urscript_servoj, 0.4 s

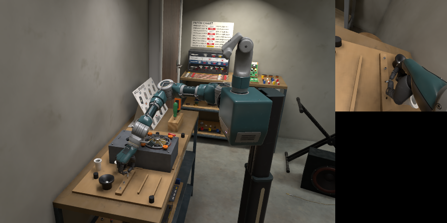R joints 84 39 -111 100 58 -34 36, 554 -36 50, 0 0 -100, 74 67 0, 0, tips 17 35 106, 19 54 107, 7 43 71, -10 40 63, -22 39 57. Torso joints 760. Base. Camera 469 1100 836, -9 -92 -37, -100 8 2
servoj([1.4669, 0.6877, -1.9291, 1.7380, 1.0082, -0.5923, 0.6338])
rq_move(255)
set_thumb([0.017, 0.035, 0.106])
set_index([0.019, 0.054, 0.107])
set_middle([0.007, 0.043, 0.071])
set_ring([-0.010, 0.040, 0.063])
set_little([-0.022, 0.039, 0.057])
set_torso([0.760])
set_base([0.000, 0.000, 0.0000])

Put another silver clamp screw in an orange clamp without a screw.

servoj([1.4749, 0.6876, -1.9297, 1.7419, 1.0178, -0.5958, 0.6309])
set_thumb([0.017, 0.036, 0.105])
set_index([0.019, 0.053, 0.107])
set_ring([-0.010, 0.041, 0.063])
set_little([-0.021, 0.039, 0.058])
